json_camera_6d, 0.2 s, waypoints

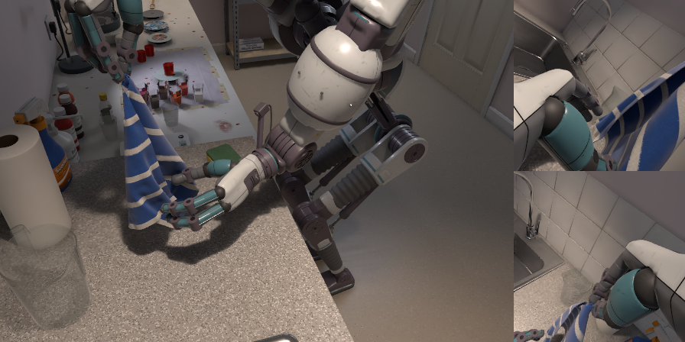R -212 -159 665, 4 85 53, -79 35 -50, 0, tips 20 51 152, 31 65 155, 6 59 151. L -152 45 822, -97 18 16, 1 -62 78, 70, tips 21 -13 153, 30 -103 155, 6 -104 154. Camera 832, 1 -78 -63
{"right": {"position": [-0.212, -0.159, 0.665], "rotation": [0.613, 0.401, -0.681, -0.790, 0.350, -0.504], "gripper": 0.000, "thumb": [0.020, 0.051, 0.152], "index": [0.031, 0.065, 0.155], "middle": [0.006, 0.059, 0.151]}, "left": {"position": [-0.152, 0.045, 0.822], "rotation": [-0.243, -0.762, -0.601, 0.011, -0.622, 0.783], "gripper": 0.070, "thumb": [0.021, -0.013, 0.153], "index": [0.030, -0.103, 0.155], "middle": [0.006, -0.104, 0.154]}}

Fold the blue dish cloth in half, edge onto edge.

{"right": {"position": [-0.212, -0.159, 0.665], "rotation": [0.612, 0.401, -0.681, -0.790, 0.349, -0.504], "gripper": 0.000, "thumb": [0.025, 0.081, 0.139], "index": [0.028, 0.042, 0.144], "middle": [0.007, 0.054, 0.149]}, "left": {"position": [-0.152, 0.045, 0.822], "rotation": [-0.243, -0.762, -0.601, 0.012, -0.622, 0.783], "gripper": 0.071, "thumb": [0.021, -0.012, 0.153], "index": [0.030, -0.103, 0.155], "middle": [0.006, -0.104, 0.154]}}
